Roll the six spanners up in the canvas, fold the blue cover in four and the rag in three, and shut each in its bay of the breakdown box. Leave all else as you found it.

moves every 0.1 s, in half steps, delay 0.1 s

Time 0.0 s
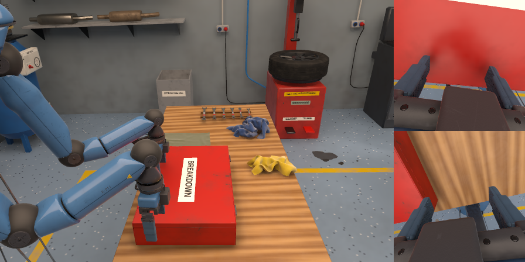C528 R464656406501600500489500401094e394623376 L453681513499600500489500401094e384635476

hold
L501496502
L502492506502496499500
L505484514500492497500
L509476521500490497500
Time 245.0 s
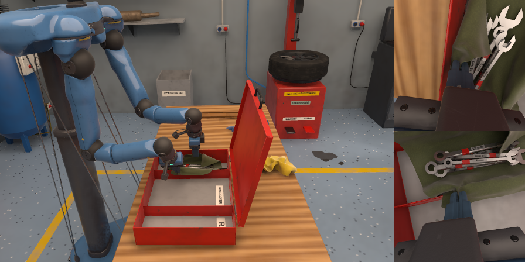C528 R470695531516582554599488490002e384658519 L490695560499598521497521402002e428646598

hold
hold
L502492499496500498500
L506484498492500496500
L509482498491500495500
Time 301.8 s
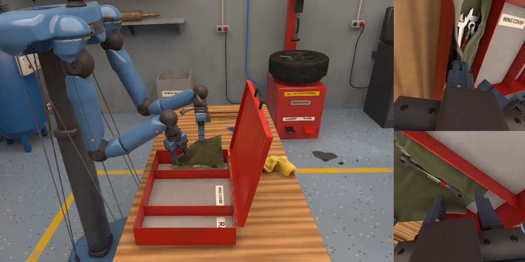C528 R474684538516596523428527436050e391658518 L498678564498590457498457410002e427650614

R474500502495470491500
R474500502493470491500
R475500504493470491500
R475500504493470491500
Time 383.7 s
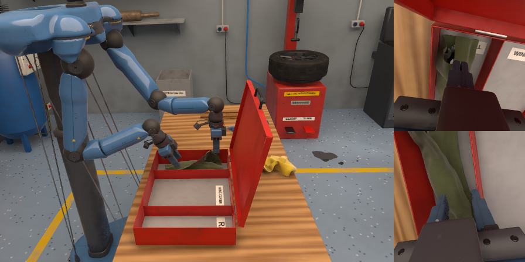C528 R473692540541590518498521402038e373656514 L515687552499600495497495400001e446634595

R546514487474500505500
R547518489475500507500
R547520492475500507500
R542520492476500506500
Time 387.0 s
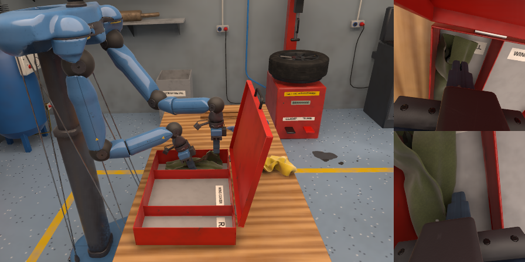C528 R488707546535594499498500400000e393658519 L515687552499600495497495400001e446634595

hold
R498500504
R499500508
R500500510
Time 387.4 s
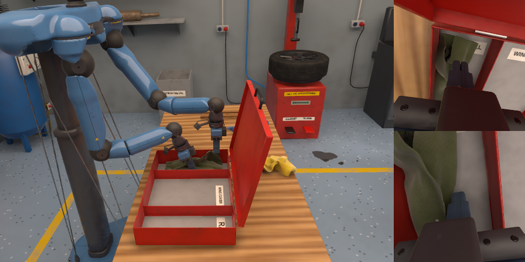C528 R488708547535593499498500400000e393658519 L515687552499600495497495400001e446634595

R500500510
R502500509
R501500507
hold
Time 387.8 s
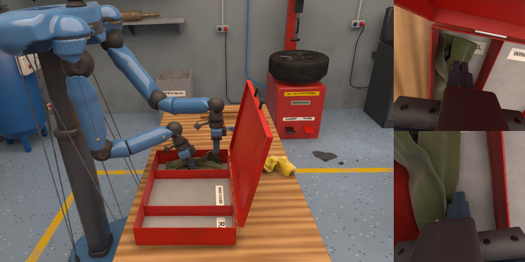C528 R489707548536593499497500400000e394658520 L515687552499600495497495400001e446634595

hold
hold
R498500497
R497500490
R498498484
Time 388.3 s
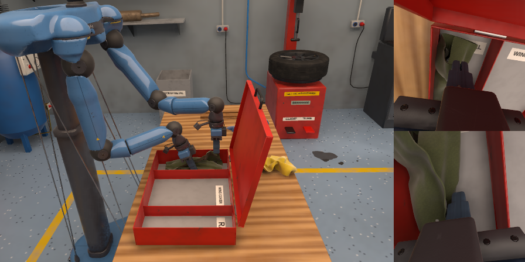C528 R488707548536593499497500400000e394658519 L515687552499600495497495400001e446634595

R497498480
R497496480
R499494483
R497490487503500500500
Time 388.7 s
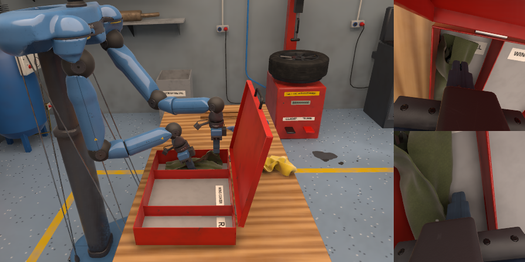C528 R488707544535594499498500400000e392658519 L515687552499600494497494400001e446634595

R494484489508500501500
R491478492514500502500
R488474494518500501514
R486474495523500500512
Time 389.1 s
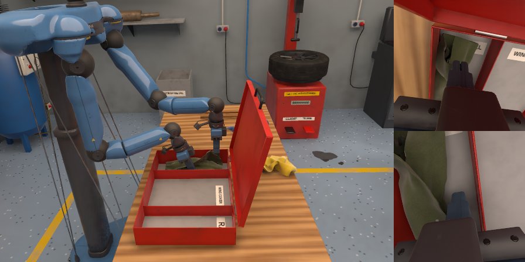C528 R487704541535594505498507400000e390658518 L515687552499600494497494400001e446634595

R486476498527500502524
R486478498531498504500
R485480497535498503522
R483484498535498503500
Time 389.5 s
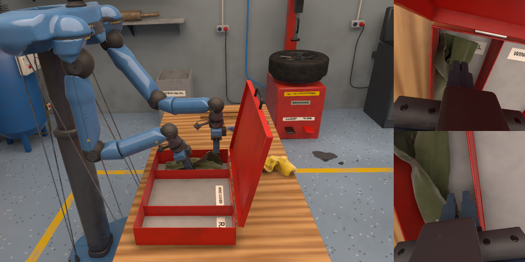C528 R483698540533590528498530405012e385658518 L515687552499600495497494400001e446634595

R483488501531498504500
R486490501525500503500
R485496497520500502500
R490498497
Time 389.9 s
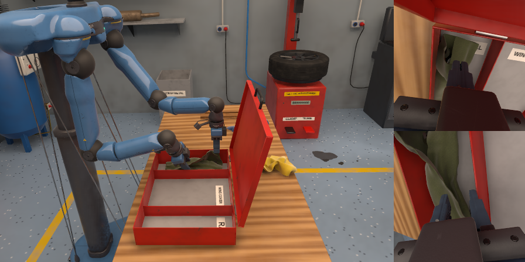C528 R481695541531583546498549413033e384658518 L515687552499600494497494400001e446634595

hold
hold
hold
R501502504501496507507
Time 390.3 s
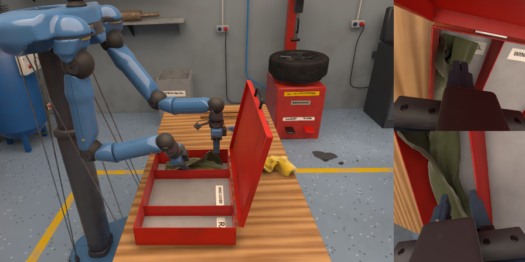C528 R480695541531581551499554416033e383658519 L515687552499600494497494400001e446634595

R506504511503494510500
R514506517503494510500
R517508522504492512500
R518506524506492511500
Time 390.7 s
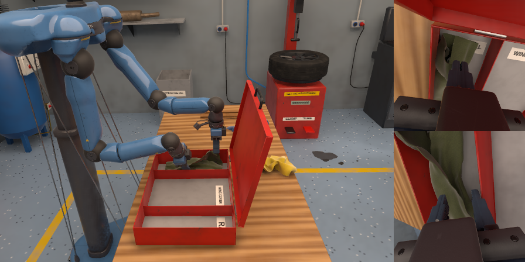C528 R481696543523581554498555417040e388658518 L515687552499600495497495400001e446634595

R516506523507494509500
R513510520506494508500
R511514517506494508500
R509512515506496505500
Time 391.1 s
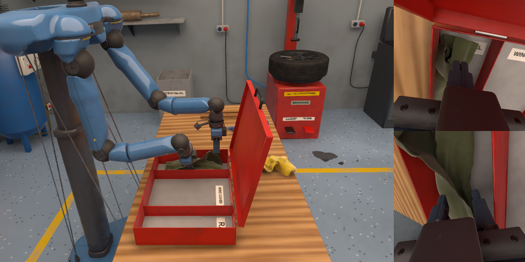C528 R485698548514580559498559419040e397658518 L515687552499600495497494400001e446634595

R505506514507498502500
R503502513506500501500
R501500512504500499500
R500498510504500499500
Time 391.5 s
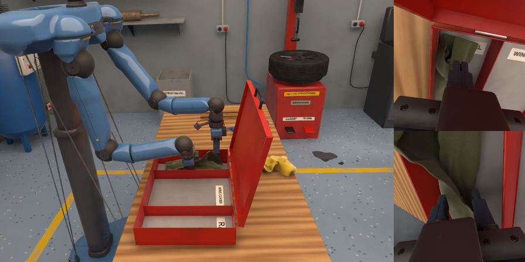C528 R486699552512577562498563422040e400657518 L515687552499600495497495400001e446634595

R499498508504500499500
R499496508504500499500
R499494508
R499492506503500500500
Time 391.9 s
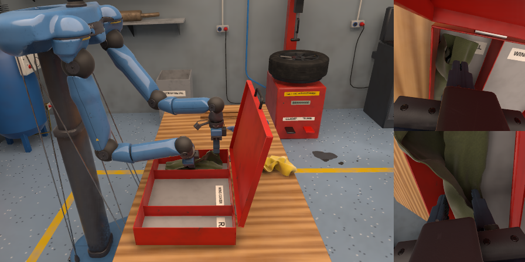C528 R486699554512575565499566424040e400657518 L515687552499600495497494400001e446634595

R498492504503500500500
R497494502503500500500
R497494502503500500500
hold
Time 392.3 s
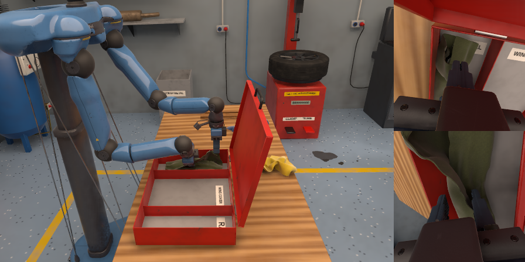C528 R486697554512574566499567426040e400657518 L515687552499600495497494400001e446634595

hold
hold
L502498496
L503498490503500500500
L502500486
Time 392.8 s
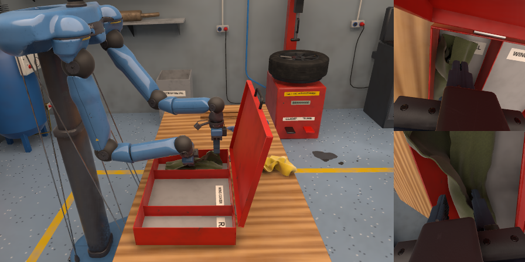C528 R486697554512574567499567426040e399657518 L515687551499600495497495400001e447634595

L501498484504500499500
L502498486504500499500
L503498485504500499500
L502498486
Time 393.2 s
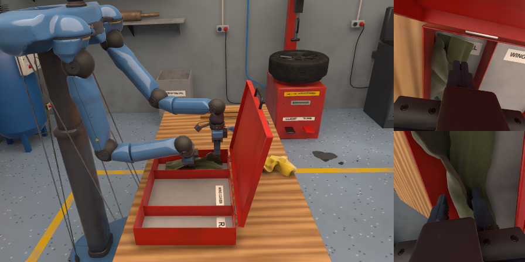C528 R486697554512574567499567426040e399657518 L516687548499600498497498400001e448631592

L500498490
L499498496
hold
hold
hold
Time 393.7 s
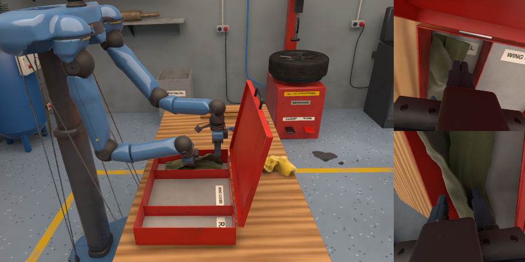C528 R486697554512574567499567426040e399657518 L516687546499600499497499400001e449630590

hold
L506500498502500499500
L510500497502500496500
L513498497499500496500
L515498496499500496500
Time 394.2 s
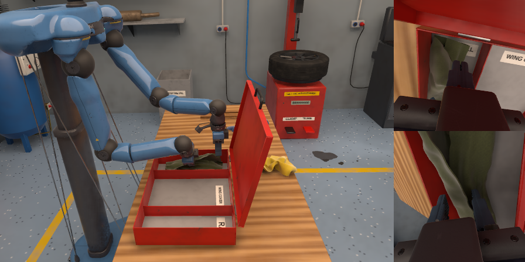C528 R486697554512574567499567426040e399657518 L517687546500600500497500400001e449629590

L513498497501500494500
L509498498
L504498499499500498500
L503498500499500498500
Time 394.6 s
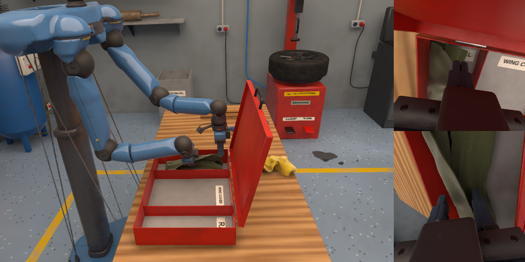C528 R486697554512574567499567426040e399657518 L520686545503600500497500400000e450628589

hold
hold
hold
R500504497500500500491 L500500500500500500530
R500506497500500500482
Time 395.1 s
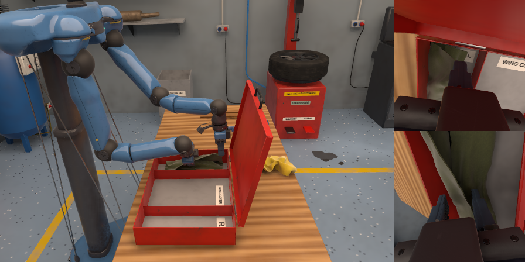C528 R486697554512574567499567426040e399657518 L520686545504600499497499400000e450628589

R500506497
R499506496500500500473
R499506496
R498504497500500500490
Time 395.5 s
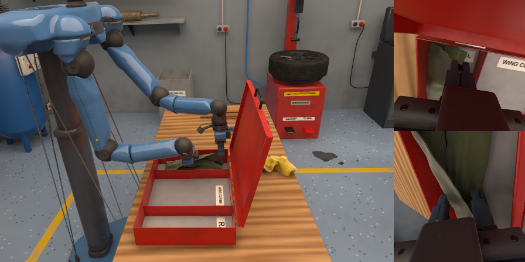C528 R486699553512574567498567426023e399657518 L520686545504600499497499400020e450628589

R499504496500500500492
R499506496500500500493
R499506496500500500490
R499504496500500500490
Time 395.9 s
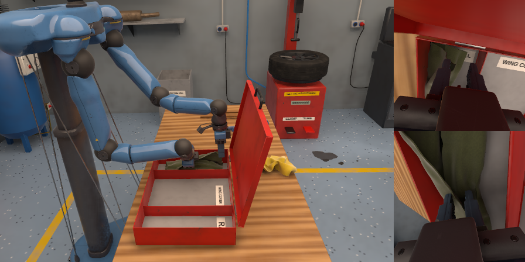C528 R486700553512573567498567426021e399657518 L520686545504600499497499400030e450628589

R500502497500500500495
hold
R500500500500500500494
hold
